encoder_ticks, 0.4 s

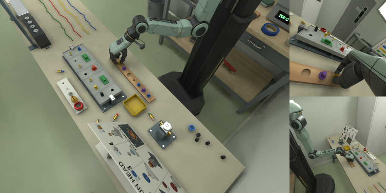R joints 12 -2 108 2 -66 -3, 568 -80 37, 6 -1 -100, 99 -16 6, 0, tips 20 43 149, 22 71 151, 8 52 89, -13 48 80. Torso joints 755. Camera 744 554 799, -24 -41 -88, -90 44 4
2188,2021,3281,2070,1299,2012,0,20,43,149,22,71,151,8,52,89,-13,48,80,755

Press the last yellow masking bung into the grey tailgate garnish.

2188,2022,3286,2070,1294,2012,0,22,62,143,25,54,144,8,52,83,-13,48,74,755
